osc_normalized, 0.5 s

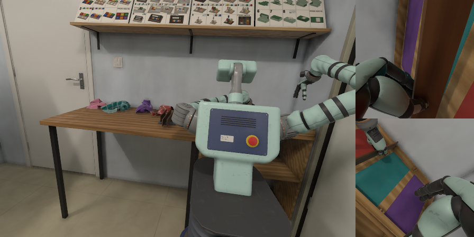R 411 -397 1047, 0 0 -100, 100 0 0, 81, tips 13 -10 103, 18 89 104, 3 89 105. L 666 -228 865, 58 -4 -81, 1 100 -5, 1, tips 13 -31 104, 18 -45 105, 4 -46 105. Base. Camera -661 153 1158, 96 12 -27, 14 -99 6

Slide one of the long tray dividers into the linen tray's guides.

[0.000, 0.000, 0.000, 0.000, 0.000, 0.000, -1.00, 0.000, 0.000, 0.000, 0.000, 0.000, 0.000, 0.000, 0.000, 0.000, 0.015, 0.010, 0.014, -0.101, -0.013, 0.001, 1.00, 0.000, 0.000, 0.000, 0.000, 0.000, 0.000, 0.000, 0.000, 0.000, 0.000, 0.000, 0.000]
